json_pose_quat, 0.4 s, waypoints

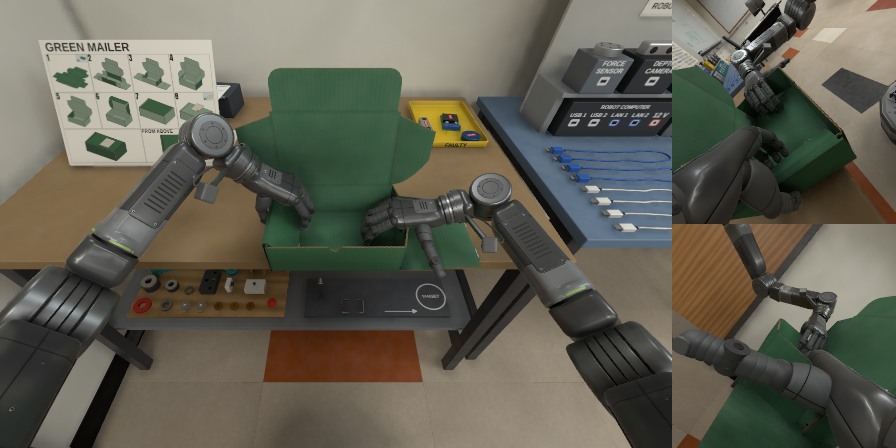R 561 -94 781, 2 51 -86, -3 86 51, 63, tips 122 2 32, 21 80 125, 4 80 125, -13 81 122, -28 83 109. L 586 103 816, 6 0 -100, -1 100 0, 50, tips 14 -14 124, 21 -79 125, 4 -78 125, -13 -74 122, -28 -76 109. Base. Head 0 37. Camera 161 0 1262, 69 0 -73, 0 -100 0
{"right": {"position": [0.561, -0.094, 0.781], "rotation": [0.012, -0.011, 0.965, 0.263], "gripper": 0.063, "thumb": [0.122, 0.002, 0.032], "index": [0.021, 0.080, 0.125], "middle": [0.004, 0.080, 0.125], "ring": [-0.013, 0.081, 0.122], "little": [-0.028, 0.083, 0.109]}, "left": {"position": [0.586, 0.103, 0.816], "rotation": [0.028, -0.003, 1.000, -0.001], "gripper": 0.050, "thumb": [0.014, -0.014, 0.124], "index": [0.021, -0.079, 0.125], "middle": [0.004, -0.078, 0.125], "ring": [-0.013, -0.074, 0.122], "little": [-0.028, -0.076, 0.109]}, "base": [0.000, 0.000, 0.000], "head": [0.001, 0.645]}

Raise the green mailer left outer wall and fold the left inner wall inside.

{"right": {"position": [0.558, -0.092, 0.768], "rotation": [-0.004, -0.011, 0.964, 0.265], "thumb": [0.122, 0.001, 0.032], "index": [0.021, 0.079, 0.125], "middle": [0.004, 0.081, 0.124], "ring": [-0.013, 0.082, 0.122], "little": [-0.027, 0.083, 0.109]}, "left": {"position": [0.587, 0.112, 0.815], "rotation": [0.024, -0.003, 1.000, 0.001], "gripper": 0.022, "thumb": [0.017, -0.035, 0.121], "index": [0.021, -0.069, 0.124], "middle": [0.004, -0.072, 0.124], "ring": [-0.013, -0.073, 0.122], "little": [-0.028, -0.075, 0.109]}}
